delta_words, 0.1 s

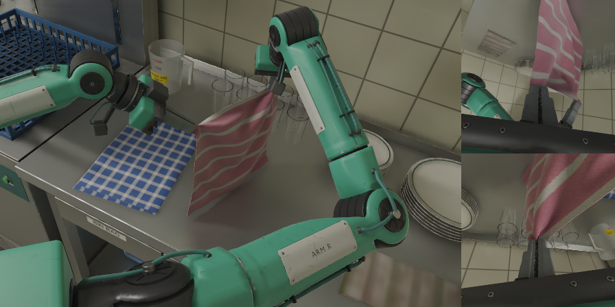R 150 538 801, 0 89 45, -100 -1 1, 2. L -37 538 631, 81 58 11, -13 -1 99, 3. Camera 831, 6 69 72, 100 -9 0

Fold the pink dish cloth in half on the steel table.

R left 22 up 5 away 23 tipaway 1 open 2 L left 22 up 6 away 23 tipaway 0 open 2
